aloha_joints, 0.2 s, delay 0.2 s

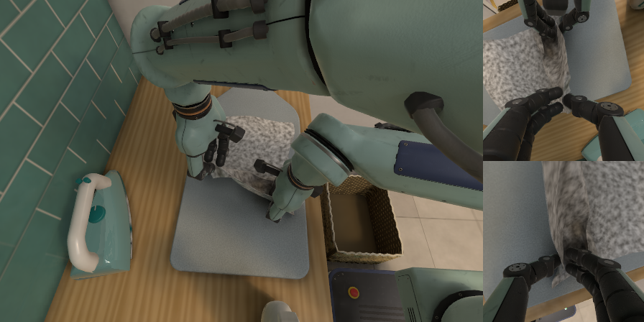R joints -75 86 -10 35 -22 79 71, 321 525 46, 12 17 -98, 93 -37 5, 5, tips 0 -15 177, 15 12 178, -15 14 179. L joints 41 11 -10 93 -32 72 -85, 362 677 145, 0 0 -100, -95 31 0, 0, tips 0 11 174, 15 -10 176, -15 -11 177. Torso joints 530. Camera 97 571 604, 51 7 -86, 6 -100 -5
[0.724, 0.197, -0.176, 1.619, -0.551, 1.250, -1.476, 0.00, 0.000, 0.011, 0.174, 0.015, -0.010, 0.176, -0.015, -0.011, 0.177, -1.302, 1.497, -0.173, 0.617, -0.380, 1.372, 1.240, 0.04, 0.000, -0.015, 0.177, 0.015, 0.012, 0.178, -0.015, 0.014, 0.179, 0.530]

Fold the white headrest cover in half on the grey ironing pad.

[0.724, 0.197, -0.176, 1.619, -0.551, 1.251, -1.477, 0.00, 0.000, -0.005, 0.166, 0.015, 0.001, 0.171, -0.015, 0.003, 0.171, -1.302, 1.499, -0.173, 0.614, -0.379, 1.372, 1.241, 0.00, 0.000, -0.008, 0.176, 0.015, 0.003, 0.178, -0.015, 0.006, 0.178, 0.530]
